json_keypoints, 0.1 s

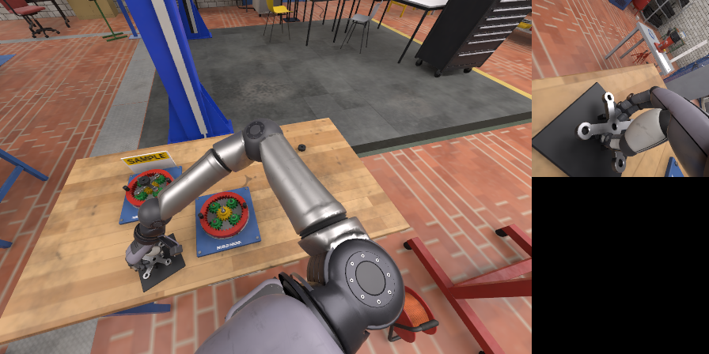R 386 159 29, 0 0 -100, 1 100 0, 25, tips 13 20 104, 19 58 105, 5 58 105, -8 34 52. Base. Head -35 54. Camera 111 -43 588, 48 -34 -81, -57 -82 0
{"arm": {"points": [386.7, 159.3, 149.5, 386.0, 136.5, 29.5, 386.3, 181.5, 29.4], "thumb": [13.0, 20.2, 103.9], "index": [19.3, 58.0, 105.4], "middle": [5.3, 57.5, 104.8], "ring": [-8.1, 33.8, 52.2]}, "base": [0.0, 0.0, 0.000], "head": [-0.611, 0.944]}

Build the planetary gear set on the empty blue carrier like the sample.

{"arm": {"points": [387.0, 159.1, 162.1, 386.4, 143.9, 42.2, 386.6, 173.7, 42.1], "thumb": [13.4, 31.2, 101.4], "index": [18.9, 51.4, 103.7], "middle": [4.8, 50.2, 102.8], "ring": [-8.1, 33.8, 50.1]}, "base": [0.0, 0.1, 0.000]}
